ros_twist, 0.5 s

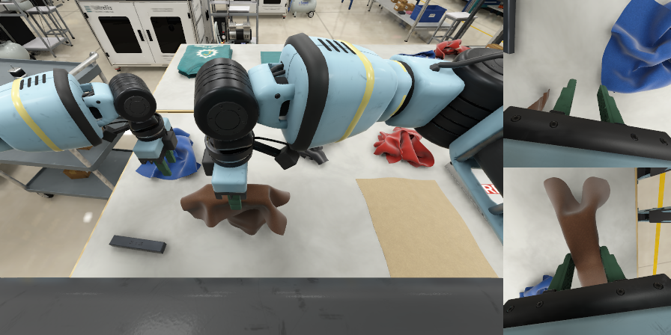R 363 30 1020, 0 0 -100, -100 2 0, 42. L 499 228 937, 0 0 -100, 100 -1 0, 36. Base. Head 0 52. Camera 162 0 1359, 62 0 -79, 0 -100 0

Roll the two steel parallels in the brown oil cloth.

right_twist: {linear: {x: 0.076, y: 0.003, z: -0.088}, angular: {x: 0.00, y: 0.00, z: 0.00}}
right_gripper: {position: 0.032}
left_twist: {linear: {x: 0.000, y: 0.000, z: 0.000}, angular: {x: 0.00, y: 0.00, z: 0.00}}
left_gripper: {position: 0.036}
cmd_vel: {linear: {x: 0.000, y: 0.000}, angular: {z: 0.000}}
head: {pan: 0.00, tilt: 0.00}
